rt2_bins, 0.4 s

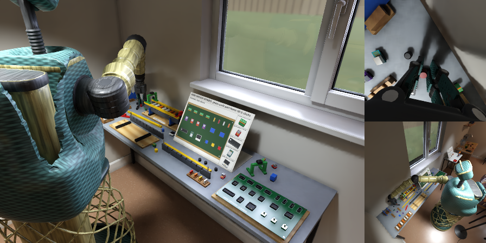R 953 -24 754, -1 0 -100, -1 -100 0, 18. Base. Camera -715 -627 1515, 87 15 -47, 17 -99 -1

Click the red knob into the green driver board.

0 128 128 156 128 128 128 254 128 128 128
